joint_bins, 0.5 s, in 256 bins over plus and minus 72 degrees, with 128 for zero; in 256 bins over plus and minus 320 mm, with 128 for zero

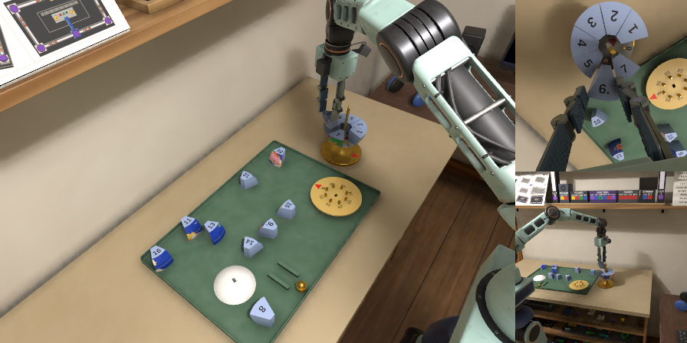R joints 17 61 -35 56 32 71 62, 585 -351 174, 0 0 -100, -95 32 0, 44. Torso joints 431. Base. Camera 198 425 791, 45 -53 -72, -78 -63 -3

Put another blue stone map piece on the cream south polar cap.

129 131 130 130 130 124 127 63 128 128 128 128
